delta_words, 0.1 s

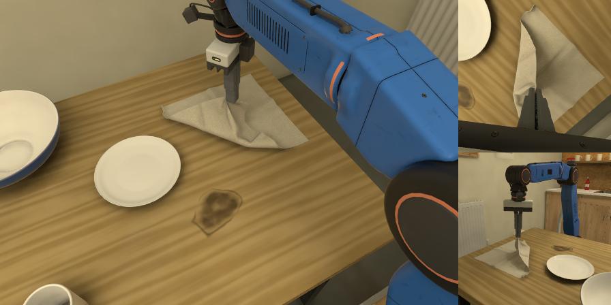R -2 539 572, 0 100 1, 45 -1 89, 2. Camera 647, -1 80 60, 100 2 0

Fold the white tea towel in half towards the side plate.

R left 15 up 10 near 29 tipnear 1 cw 9 close 2
